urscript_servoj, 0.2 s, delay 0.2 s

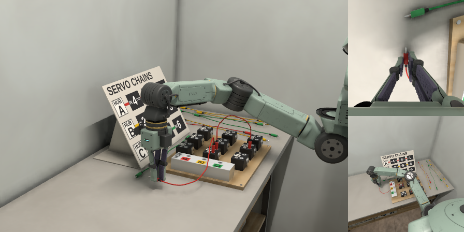R joints -4 113 -93 67 -65 95 87, 688 395 44, -4 3 -100, -26 -97 -2, 10. Torso joints 532. Base. Camera 175 1448 604, 38 -87 -30, -91 -41 3
servoj([-0.0735, 1.9682, -1.6231, 1.1697, -1.1385, 1.6625, 1.5225])
rq_move(234)
set_torso([0.532])
set_base([0.000, 0.000, 0.0000])

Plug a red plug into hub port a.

servoj([-0.0193, 1.9776, -1.6298, 1.1843, -1.0891, 1.6370, 1.7773])
rq_move(239)
